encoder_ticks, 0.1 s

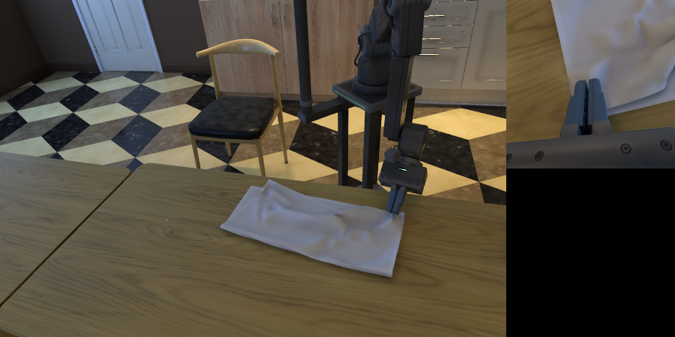R joints 29 52 136 -155 59 4, 344 -217 792, 44 -66 -60, -83 -55 0, 2. Camera 837 -701 1415, -77 25 -58, 40 90 -14
2376,2637,3590,289,2724,2094,2

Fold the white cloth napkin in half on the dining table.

2375,2640,3590,289,2726,2095,26
